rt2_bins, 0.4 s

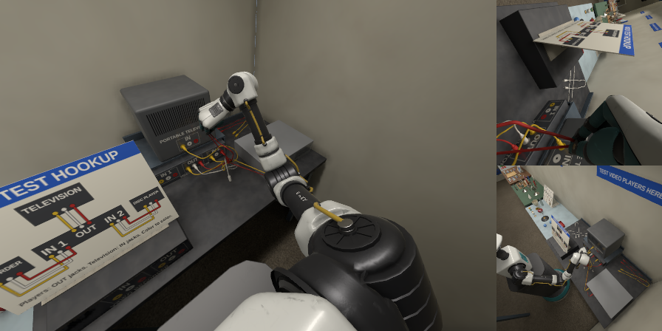R 575 -267 294, 55 3 -84, -7 100 0, 0, tips 15 43 125, 17 52 126, 7 45 63, -10 43 56, -22 42 51. Base. Head -38 45. Camera 68 -55 668, 53 -43 -73, -62 -79 1

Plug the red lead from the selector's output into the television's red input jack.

0 129 135 125 128 128 128 255 128 128 128 128 128 128 128 128 128 128 128 128 128 128 128 128 128 128 128 128
